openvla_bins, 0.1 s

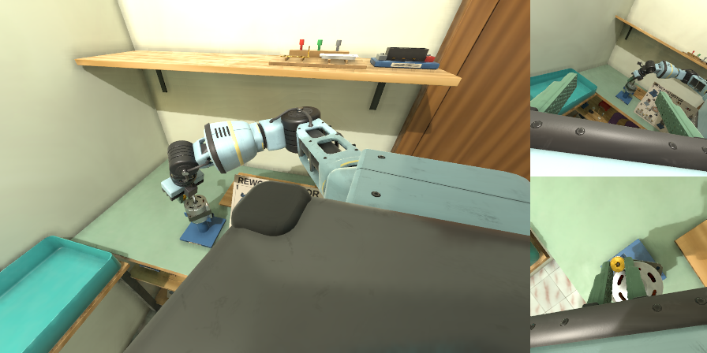R -273 69 644, -32 55 77, 63 -49 61, 18. L -373 301 -115, -17 -56 81, 96 -28 1, 110. Base. Head -61 39. Camera 633, 0 -78 -63

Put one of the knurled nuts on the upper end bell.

127 128 128 128 128 128 21 128 128 128 128 128 128 255 128 128 128 128 128
